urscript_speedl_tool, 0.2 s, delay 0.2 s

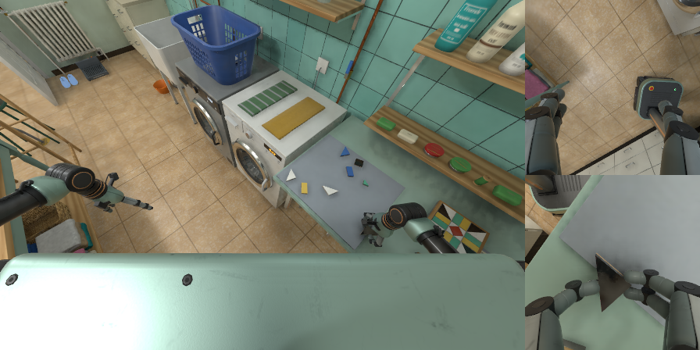R 450 769 165, 0 100 -1, 3 1 100, 28, tips 0 -24 129, 12 22 131, -12 21 131. L -511 644 228, 0 100 0, 100 0 0, 126, tips 0 75 145, 12 -74 147, -12 -74 147. Base. Camera 801, 0 87 50, 100 0 0

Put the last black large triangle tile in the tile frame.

speedl(in_tool([-0.160, -0.094, -0.001, 0.01, -0.01, -0.11]), a=5) # right
rq_move(228) # right
set_thumb([0.000, 0.000, 0.000]) # right
set_index([0.000, 0.000, 0.000]) # right
set_middle([0.000, 0.000, 0.000]) # right
speedl(in_tool([0.000, 0.000, 0.000, 0.00, 0.00, 0.00]), a=5) # left
rq_move(0) # left
set_thumb([0.000, 0.000, 0.000]) # left
set_index([0.000, 0.000, 0.000]) # left
set_middle([0.000, 0.000, 0.000]) # left
set_base([0.000, 0.000, 0.00])
